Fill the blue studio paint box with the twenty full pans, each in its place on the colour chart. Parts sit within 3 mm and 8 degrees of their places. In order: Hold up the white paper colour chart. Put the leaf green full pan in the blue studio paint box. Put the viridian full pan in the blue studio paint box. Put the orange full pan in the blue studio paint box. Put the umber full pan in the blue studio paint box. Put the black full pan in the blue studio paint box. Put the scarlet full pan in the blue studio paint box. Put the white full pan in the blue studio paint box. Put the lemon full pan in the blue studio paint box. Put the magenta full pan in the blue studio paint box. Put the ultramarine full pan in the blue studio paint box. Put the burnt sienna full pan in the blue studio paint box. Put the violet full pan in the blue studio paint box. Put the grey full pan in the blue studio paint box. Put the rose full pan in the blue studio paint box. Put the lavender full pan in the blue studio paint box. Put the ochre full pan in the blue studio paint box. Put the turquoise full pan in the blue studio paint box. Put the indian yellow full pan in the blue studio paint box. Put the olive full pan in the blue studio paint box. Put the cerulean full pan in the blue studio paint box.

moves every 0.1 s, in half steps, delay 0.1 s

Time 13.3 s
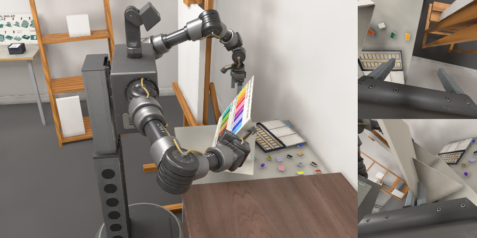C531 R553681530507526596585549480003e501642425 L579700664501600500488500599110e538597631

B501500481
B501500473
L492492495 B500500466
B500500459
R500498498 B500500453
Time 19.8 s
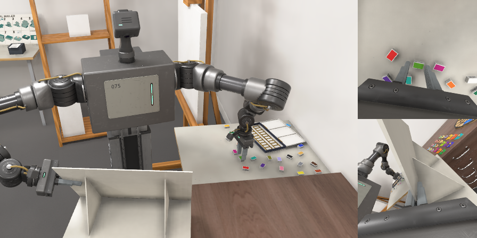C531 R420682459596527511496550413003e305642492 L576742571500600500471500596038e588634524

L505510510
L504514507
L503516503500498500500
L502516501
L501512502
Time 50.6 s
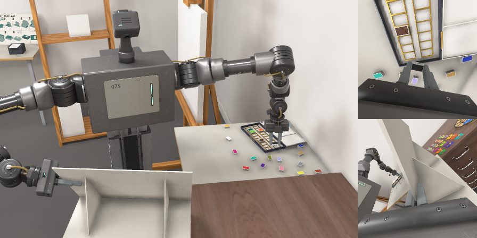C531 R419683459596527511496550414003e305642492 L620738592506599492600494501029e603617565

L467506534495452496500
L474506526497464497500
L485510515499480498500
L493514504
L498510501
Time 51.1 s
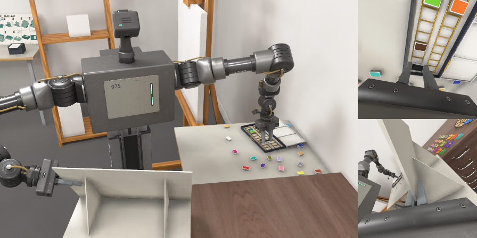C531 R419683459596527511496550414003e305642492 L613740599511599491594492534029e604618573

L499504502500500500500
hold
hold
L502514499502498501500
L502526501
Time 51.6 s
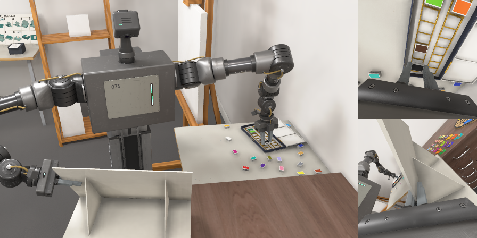C531 R419683459596527511496550414003e305642492 L613742599511599491594492534029e604619574

L495522503
L491510504502500501500
L493504504508500509500
L495504503513498518515
L498506501513498518509
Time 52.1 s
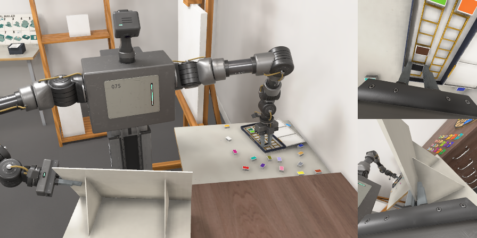C531 R420683459596527511496550413003e305642492 L613745599508600495594494534029e604621574

L502504499509500513500
hold
hold
hold
hold
hold
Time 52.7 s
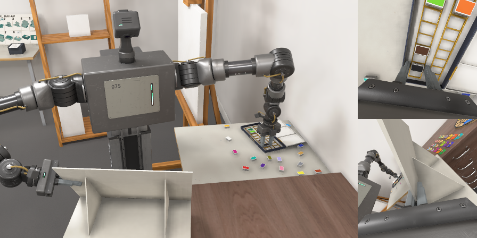C531 R420683459596527511496550414003e305642492 L613746599500600501594500535038e604621570

hold
hold
L501482502
L499464498
L485454479500508500500
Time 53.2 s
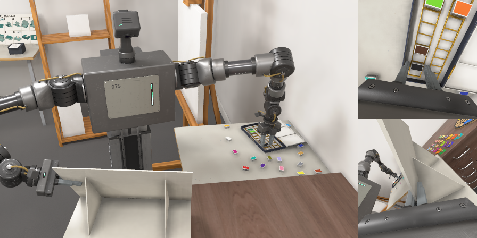C531 R420682459596527511496550413003e305642492 L613742599500600501594500535038e603619568

L470452458500518500500
L460450438500524500500
L448452427499526502500
L440462420499528502500
L435474417500528500500
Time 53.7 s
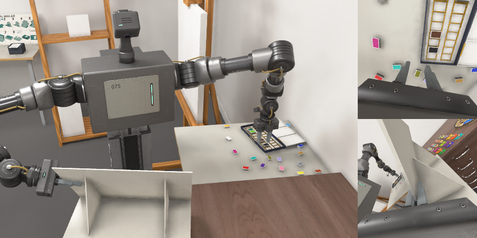C531 R420683458596527511496550414003e305642492 L601730583500600500599500514038e596607551

L433492414500528500500
L432512412499530502500e467502428
L435532415499530502500
L440542420500528500500
L452544436500522500500e464558417
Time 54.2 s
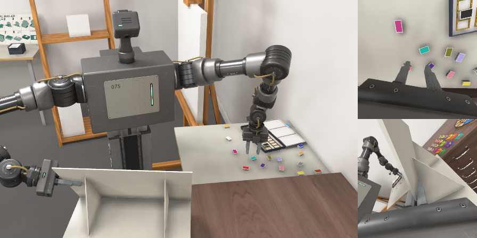C531 R420683459596527511496550414003e305642492 L584734560501600501599500487038e587609530

L461540453498518501500e461564418
L478532475e472556444
L493522494e487540473
Le496518491
L503502503
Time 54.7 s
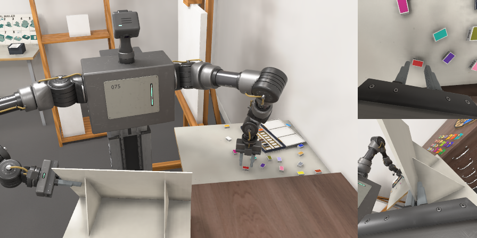C531 R420683458596527511496550414003e305643492 L579742554500600500598500479038e580622517

hold
hold
R500498500
hold
L500510500
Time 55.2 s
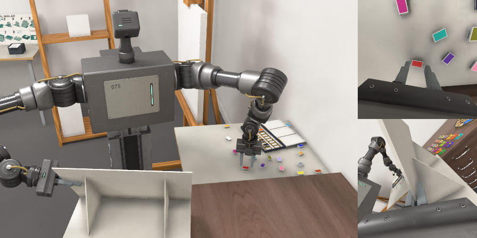C531 R420683458596527511496550414003e305642492 L579742554500600500598500479038e580622517

L498524499e491536481
L498528499e483550472
L498520499e484538477
L500510500e488522484
Le495510494
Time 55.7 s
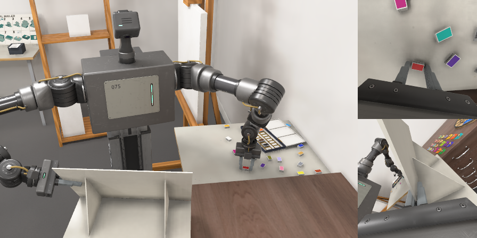C531 R420683458596527511496550414003e305642492 L579747554500600500598500479038e577631512

L499502502
hold
L500500500500502500487
hold
hold
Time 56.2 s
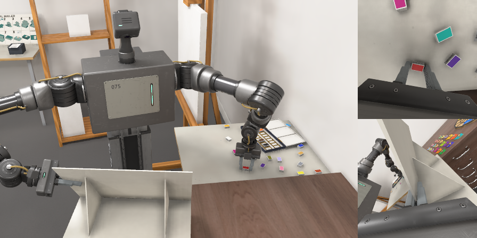C531 R420683458596527511496550414003e305643492 L579747554500600500598500479030e577631512

hold
hold
L500500500500500500495
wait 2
L499482502e495490496
L504466509500498500500e492484493
L517466536498492499500
L532476570496486499500
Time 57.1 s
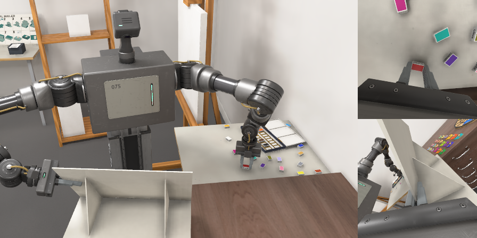C531 R420683459596527511496550414003e305642492 L579743554500600500598500479029e576629511

L542482598494480498500
L549484610494478498500
L550488614495476496500
L550490614495476496500e563496629
L548492614495476494500e551494633
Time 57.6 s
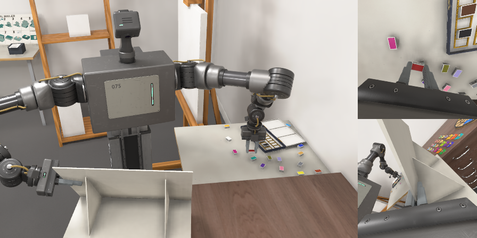C531 R420682459596527511496550413003e305642492 L591738582503600495600497499029e598627544

L550496614495476494500
L555502614495476496500
L558504610497476497500
L559506611497476495500
L557504606496478493500
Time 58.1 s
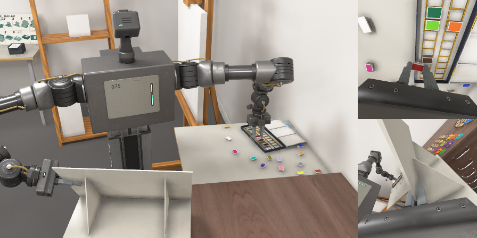C531 R420682459596527511496550413003e305642492 L606738612507599492598495521029e606630574

L546504592497482495500
L533506572499484496500
L518512539
L505516510
L501512498
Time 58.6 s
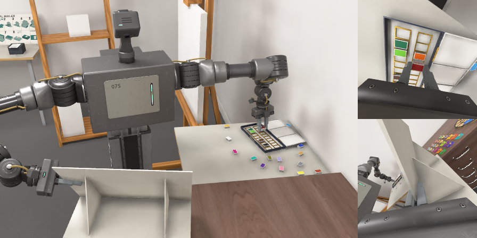C531 R420682459596527511496550413003e305642492 L615740630511599491594492534029e605634589

hold
hold
L500498500498500499500
hold
L500500500
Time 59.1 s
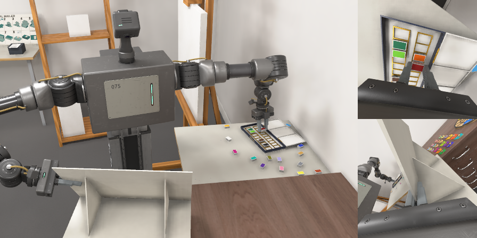C531 R420683459596527511496550413003e305642492 L615741630512599491594492534029e605634589

hold
L501502498
L503504497
L507514496502500501500
L507522496
L499518502
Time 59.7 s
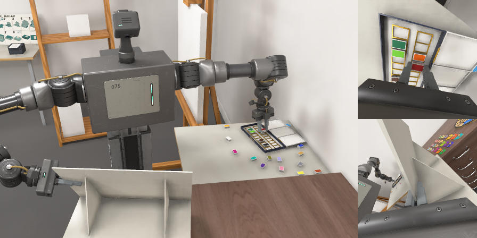C531 R420683459596527511496550414003e305642492 L616743629511599492594492534029e605634590

L492508506501500502500
L492506506507498510500
L499506502514498517515
L502504501512500516509
L502504499507500510500
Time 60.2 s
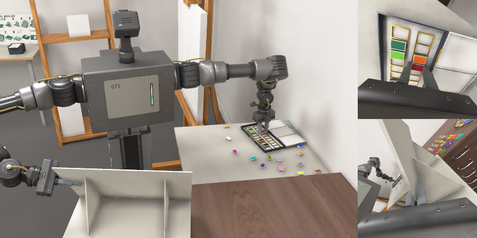C531 R419683458596527511496550414003e305642492 L615745630504600498594497534037e606634586

L502502501505500506500
hold
hold
hold
hold
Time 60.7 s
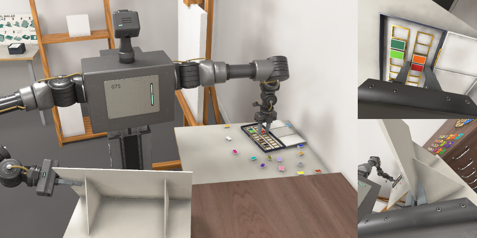C531 R420683459596527511496550414003e305642492 L616746630500600501594500534038e606634585

hold
L500482500
L494466498500504500500
L475466493498520499500
L452476486496540499500
L432480482496556499500
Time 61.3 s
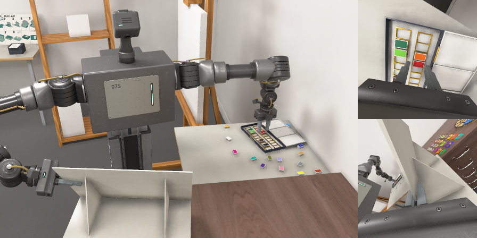C531 R420683459596527511496550414003e305642492 L614741629500600500596500528038e606632582

L419480479498564501500
L414484475498568501500
L413492471496570501500
L412498472495568503500
L413502477497568503500
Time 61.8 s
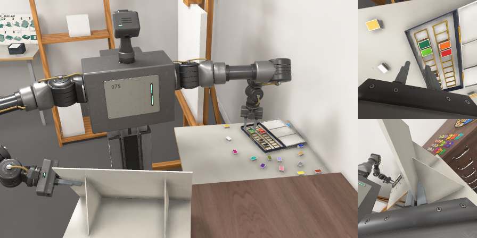C531 R420683458596527511496550414003e305642492 L590736622499600497594500465038e606633576

L413506477497570503500
L417506478497568503500
L430506482497556503500
L445510488497544503500
L470514495499526502500
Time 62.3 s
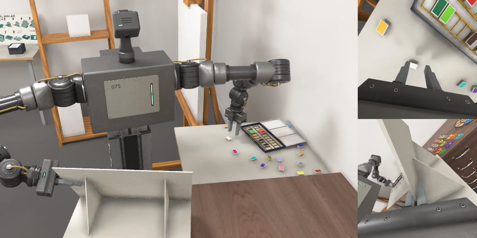C531 R420683459596527511496550414003e305642492 L571738616496600496562500422038e606634580

L490518499
hold
hold
hold
L499520504
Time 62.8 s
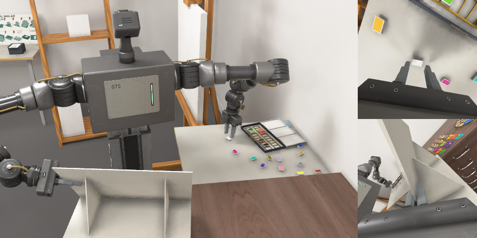C531 R420683459596527511496550414003e305642492 L567740616494600497553500415038e606636583

L499540504500498500500
L499534504
L499518502
hold
hold
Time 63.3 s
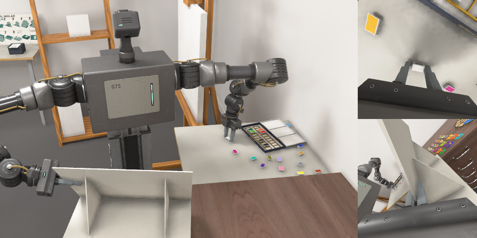C531 R420682459596527511496550413003e305642492 L566747616494600497554500416038e606638588

hold
L502500501500500500487
hold
hold
hold
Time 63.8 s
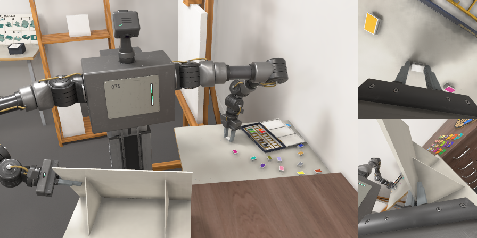C531 R420683459596527511496550413003e305642492 L567747616494600497554500416037e606638587

hold
hold
L499500502498500499495
hold
hold
hold
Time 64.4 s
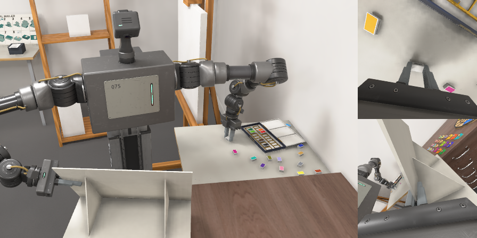C531 R420683459596527511496550414003e305642492 L566747616495600496554499416029e606638588

hold
L498484499
L502468499500498500500
L524468488498480501500
L548478478495460503500
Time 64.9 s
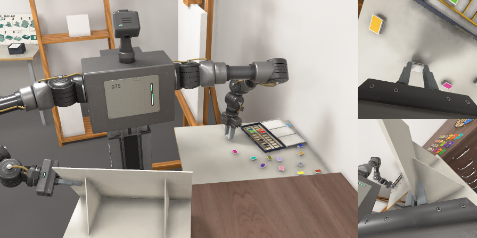C531 R420683459596527511496550413003e305642492 L568742616494600495559499419029e606636583

L567484469495444503500
L579486465494436500500
L584488460492432500500
L585492458492432498500e496484463
L585496458492432498500
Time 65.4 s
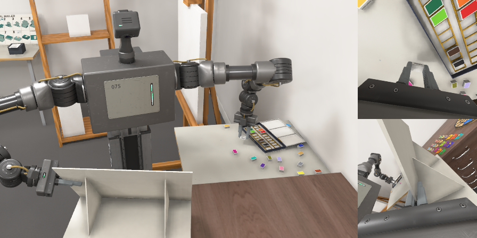C531 R420683459596527511496550413003e305642492 L589739606499599487593496464029e605630571

L585498460492430498500
L586500462493430496500
L587500465495432494500
L573504471495444494500
L555506476497458495500
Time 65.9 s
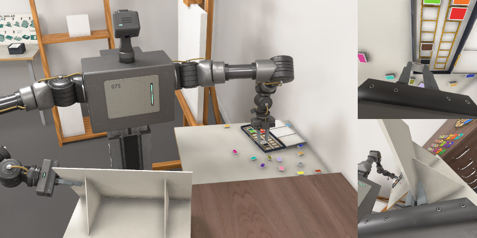C531 R420683459596527511496550414003e305642492 L609738597510598484598493519029e604627566

L528512489499476498500
L509514498
L499510502500498500500
hold
hold
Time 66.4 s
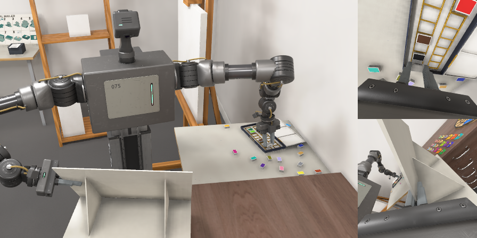C531 R420683459596527511496550413003e305642492 L615741594514598485594492534029e604627565

hold
L500516500
L502530501498500499500
L497522503
L490506505500500500500
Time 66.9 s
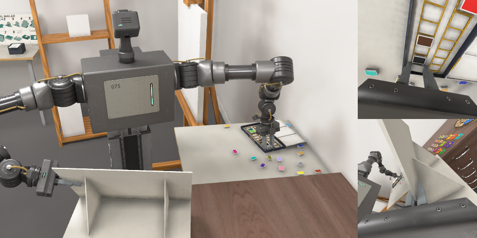C531 R420683459596527511496550413003e305642492 L615745594514598484594493534029e605629567

L493504504508498509500
L497506503515498519515
L499506502513500518509
L499506502509500513500
hold
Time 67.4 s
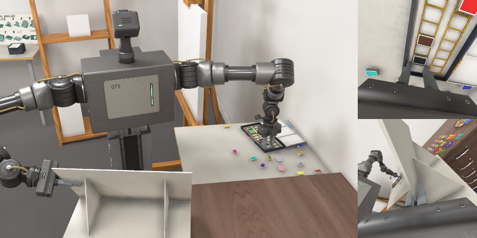C531 R419683458596527511496550414003e305642492 L615745595505600492594498534035e604629562

hold
L500500500
hold
L501500498
hold
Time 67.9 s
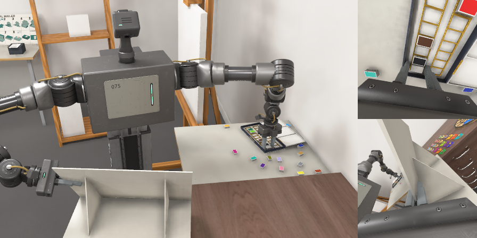C531 R420683458596527511496550414003e305642492 L614746595503600493594500534038e604629561

L500500500
hold
hold
L498480499
L500464494
L516466467502504501500
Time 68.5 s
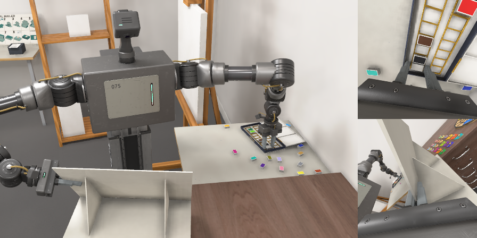C531 R420682459596527511496550413003e305642492 L614742594503600493594500534038e603627559

L535476437504508501500
L551480411504510501500
L557482398504512501500
L560488394504512501500
L556496400506512502500
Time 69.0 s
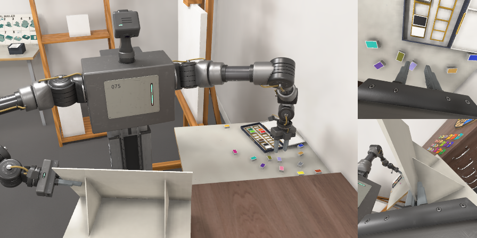C531 R420683458596527511496550414003e305642492 L627737571501600496597500526038e597622543

L557502396504512501500
L556506393504512501500
L550510408504510499500
L537512431502508499500
L519514464500504500500
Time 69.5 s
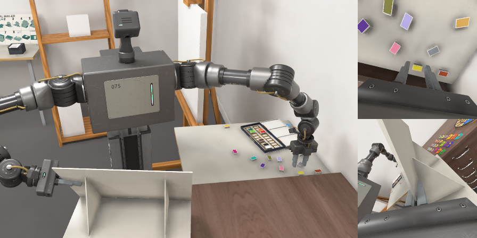C531 R420683458596527511496550414003e305642492 L640739546500600500599500516038e594627535

L505514489
hold
hold
hold
hold
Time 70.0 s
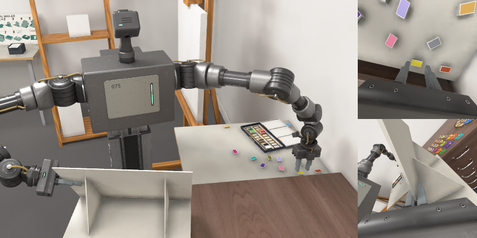C531 R420683459596527511496550414003e305642492 L641741545500600500599500516038e595629535

L499500502
L498510501
L496528501
L494534500
L496524501
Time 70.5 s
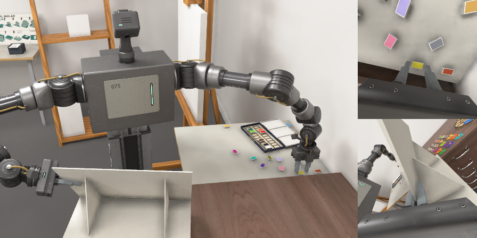C531 R420683459596527511496550414003e305642492 L640746545500600500599500516038e595632535

L498510499
hold
L499500502
L500500500500500500487
hold
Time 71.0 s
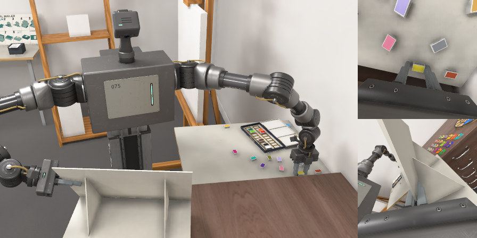C531 R420683459596527511496550414003e305642492 L640747545500600500599500516038e595633535

L500500500
hold
hold
L500500500500500500495
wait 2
L502484501
L500470506
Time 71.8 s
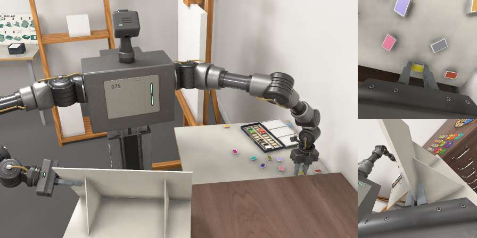C531 R420683459596527511496550414003e305642492 L640746545500600500599500516029e595632535

L491470533499498498500
L477478566
L471482594498496499500
L469486608496494499500
L465488613497492497500
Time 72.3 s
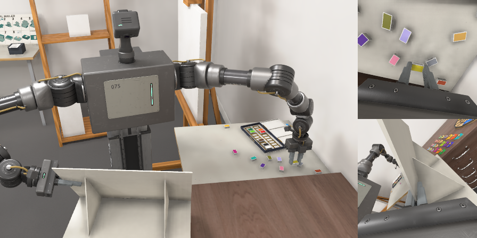C531 R420683458596527511496550414003e305642492 L634740563502600498598499519029e597625540

L463490614497494497500
L463494614497494497500
L463498614497494497500
L465500615497494497500
L465498615497494497500
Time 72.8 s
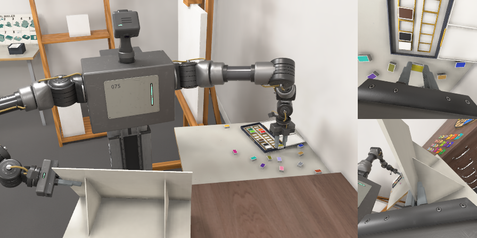C531 R420683458596527511496550414003e305642492 L626738590505600495597496524029e601625553

L467498613497492497500
L469498614497492497500
L470498616497494497500
L470498616497494495500
L468502618497494495500
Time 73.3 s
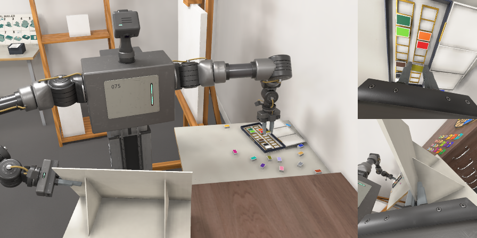C531 R420683458596527511496550414003e305642492 L617738624509599493595494530029e606630582

L465504613497494497500
L470504595499496498500
L477506572499496498500
L486510542
L494514515
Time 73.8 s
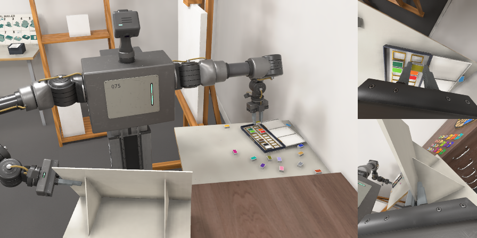C531 R420683459596527511496550413003e305642492 L610739646511599491594493534029e603637602

L500512500501500498500
hold
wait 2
L499502498
L498508493
L502520492502500501500
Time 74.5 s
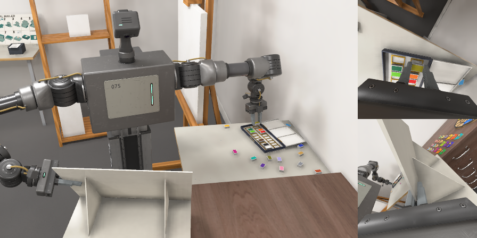C531 R420683459596527511496550413003e305642492 L609741646512599491594492534029e603637603

L506528495
L498520499
L489508503501500502500
L489508503507500510500
L492510500513500520515
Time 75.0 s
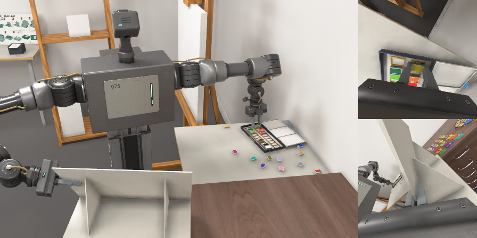C531 R419683459596527511496550414003e305642492 L610745645511599492594492534029e603637602

L494508498513498518509
L501506498509500511500
L500504500504500507500
hold
hold
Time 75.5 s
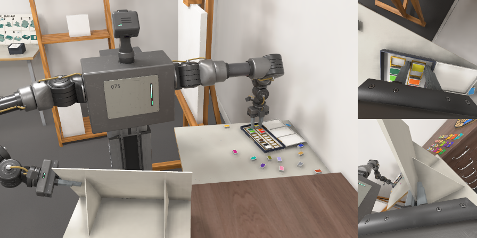C531 R419683458596526511496550414003e305642492 L609746645501600501594499534039e604636598

hold
hold
hold
L500498500
L502500501498500499500
